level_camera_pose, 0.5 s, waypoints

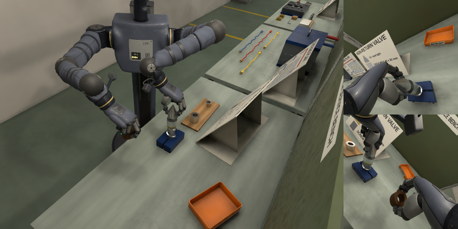R -131 635 608, 0 100 0, 95 0 -30, 34, tips 15 21 124, 24 71 125, 6 69 125, -10 43 56, -22 42 51. L 38 655 751, 0 100 0, -98 1 19, 28, tips 15 -24 124, 23 -67 126, 7 -66 125, -10 -43 56, -22 -41 51. Base. Camera 838, 3 66 75, 100 -5 0
R467659402500600500595500470034t500500500i500500500m500500500r500500500l500500500 L510664438500600500402501519028t500500500i500500500m500500500r500500500l500500500 B500500500

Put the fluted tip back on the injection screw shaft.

R467659402500600500595500470020t502530491i497484496m500487496l501499501 L510664438500600500402500520013t503469489i498517495m499514495l501500500 B501500500
